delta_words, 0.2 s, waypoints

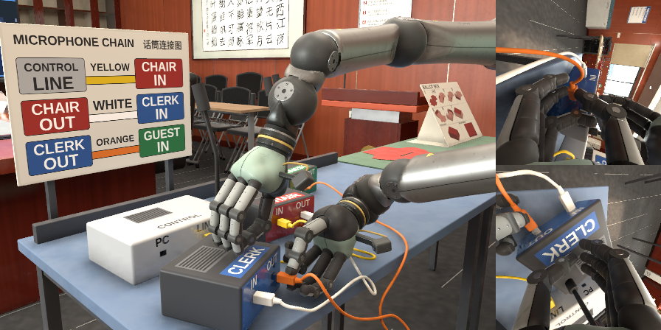R -19 259 621, -38 87 -31, -64 -49 -59, 3, tips 0 -11 144, 23 10 147, 0 10 147, -23 10 147. L 68 303 615, -67 29 -68, -22 -96 -19, 7, tips 0 2 141, 23 -23 147, 0 -22 148, -23 19 112. Base. Camera 1135, 0 22 97, 100 0 0

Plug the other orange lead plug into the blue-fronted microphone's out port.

R down 10 tipaway 0 open 12t500487505i500500500r500500500 L left 4 away 1 tipaway 0 close 7t500494497i500500500m500513497r500500500 B500500500
